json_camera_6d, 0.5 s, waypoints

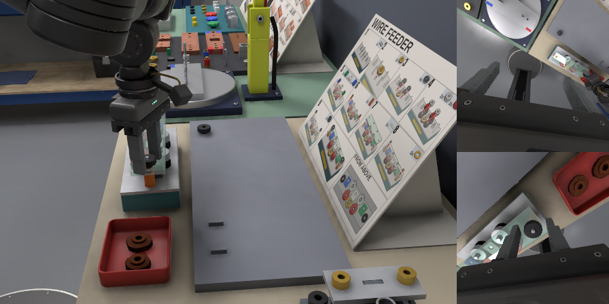R -136 13 852, 3 88 47, -34 45 -83, 45. L -174 -470 1016, 2 88 47, 38 43 -82, 110. Camera 504, -2 -88 -47
{"right": {"position": [-0.136, 0.013, 0.852], "rotation": [0.938, 0.138, -0.317, -0.345, 0.446, -0.826], "gripper": 0.045}, "left": {"position": [-0.174, -0.470, 1.016], "rotation": [0.925, -0.191, 0.328, 0.379, 0.428, -0.820], "gripper": 0.110}}

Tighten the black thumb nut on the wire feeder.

{"right": {"position": [-0.136, 0.013, 0.852], "rotation": [0.963, -0.149, 0.225, 0.269, 0.447, -0.853], "gripper": 0.045}, "left": {"position": [-0.174, -0.470, 1.015], "rotation": [0.925, -0.191, 0.328, 0.379, 0.428, -0.820], "gripper": 0.110}}
